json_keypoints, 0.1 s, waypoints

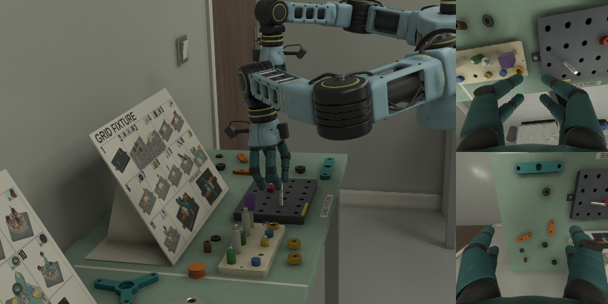R 497 -192 203, 0 0 -100, 0 100 0, 112, tips 19 -66 131, 19 66 131, -19 66 131, -19 -66 131. L 412 224 112, -13 1 -99, -14 -99 1, 27, tips 19 22 131, 19 -21 131, -19 -21 131, -19 21 131. Base. Camera 124 1513 596, 27 -91 -30, -96 -27 -5
{"right": {"points": [497.4, -192.2, 322.5, 497.2, -258.0, 202.5, 497.1, -126.3, 202.6], "thumb": [18.6, -65.9, 131.2], "index": [18.6, 65.7, 131.2], "middle": [-18.6, 65.7, 131.2], "ring": [-18.6, -65.7, 131.2]}, "left": {"points": [427.4, 223.1, 231.1, 409.0, 200.9, 112.2, 415.6, 247.2, 111.8], "thumb": [18.6, 21.7, 131.0], "index": [18.6, -21.2, 130.8], "middle": [-18.6, -21.1, 130.7], "ring": [-18.6, 20.8, 130.5]}, "base": [0.0, 0.0, 0.000]}

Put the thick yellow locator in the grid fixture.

{"right": {"points": [497.2, -192.1, 322.5, 497.1, -258.0, 202.6, 497.1, -126.3, 202.5]}, "left": {"points": [405.1, 338.1, 203.7, 397.5, 310.2, 84.8, 381.0, 354.6, 84.9], "thumb": [18.6, 22.2, 130.3], "index": [18.6, -20.9, 130.7], "middle": [-18.6, -20.3, 130.3], "ring": [-18.6, 20.5, 130.3]}}
